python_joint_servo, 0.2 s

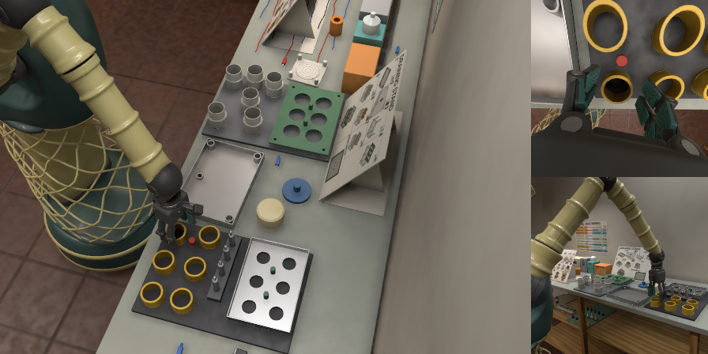R joints 141 -1 -1 107 2 -35 -4, 729 -219 73, 1 0 -100, 4 -100 0, 70. Torso joints 605. Camera 1346 -692 1354, -33 48 -82, 83 56 -1
arm.servo_j([2.469, -0.024, -0.013, 1.860, 0.041, -0.603, -0.068])
arm.gripper.move(0.070)
torso.move(0.605)

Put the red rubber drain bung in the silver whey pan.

arm.servo_j([2.458, -0.024, -0.013, 1.865, 0.041, -0.586, -0.069])
arm.gripper.move(0.071)
